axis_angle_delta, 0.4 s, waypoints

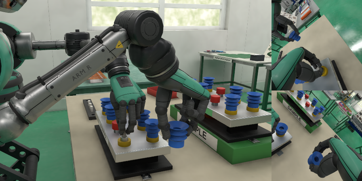R 459 -445 175, -1 1 -100, 97 23 -1, 29, tips 17 23 124, 25 65 125, 8 67 125, -10 43 56, -22 42 51. L 397 -272 117, 1 1 -100, -13 99 1, 8, tips 15 -34 125, 23 -55 125, 6 -58 126, -10 -41 60, -21 -40 54. Base. Camera 244 -836 373, 31 92 -26, 95 -32 0

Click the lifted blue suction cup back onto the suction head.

right position: 0.0 0.0 0.0; gripper: 1.3; thumb: 0.4 3.7 -1.4; index: -0.4 -2.0 -0.8; middle: -0.2 -1.9 -0.9; ring: 0.0 0.0 0.0; little: 0.1 -0.1 0.1
left position: 1.1 4.5 3.6; rotation: -0.18 0.03 0.98 2.3; gripper: 2.5; thumb: 0.0 0.8 0.0; index: 0.0 -1.1 0.0; middle: 0.0 -0.9 0.0; ring: 0.0 0.0 0.3; little: 0.0 0.1 0.4
base: 0.0 0.0 0.0
